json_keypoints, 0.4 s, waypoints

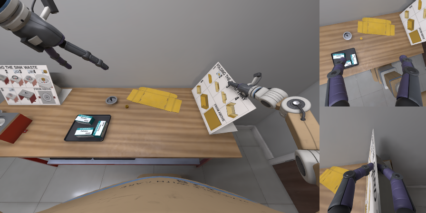R 616 -431 256, 90 20 -39, 7 -94 -33, 0, tips 0 -4 144, 0 9 145. L 414 242 496, 38 -22 -90, -23 -96 13, 126, tips 0 75 146, 0 -74 147. Base. Head 0 52. Camera 91 -1 694, 62 0 -79, 0 -100 0
{"right": {"points": [508.4, -454.8, 303.7, 615.4, -421.2, 259.8, 616.7, -440.0, 253.2], "thumb": [0.0, -3.7, 144.4], "index": [0.0, 9.3, 145.3]}, "left": {"points": [369.3, 267.9, 603.9, 397.3, 171.7, 505.5, 431.5, 312.4, 486.0], "thumb": [0.0, 74.6, 146.0], "index": [0.0, -74.1, 146.5]}, "base": [0.0, 0.0, 0.000], "head": [-0.001, 0.901]}

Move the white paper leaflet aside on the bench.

{"right": {"points": [509.8, -466.5, 298.5, 616.8, -433.2, 254.4, 618.1, -452.0, 247.8], "thumb": [0.0, -1.8, 142.9], "index": [0.0, 4.9, 143.4]}, "left": {"points": [369.2, 268.0, 604.0, 397.2, 171.8, 505.5, 431.3, 312.5, 486.1]}}
